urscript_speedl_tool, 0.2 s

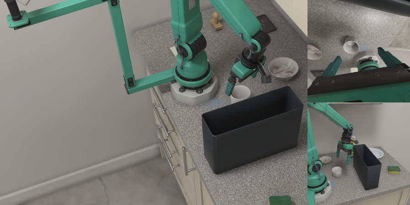R 152 1228 1210, -21 96 19, -75 -3 -66, 110. Camera 1385, -8 73 68, 99 11 0

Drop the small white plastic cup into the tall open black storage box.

speedl(in_tool([-0.012, -0.106, 0.155, -0.16, -0.11, -0.18]), a=5)
rq_move(0)
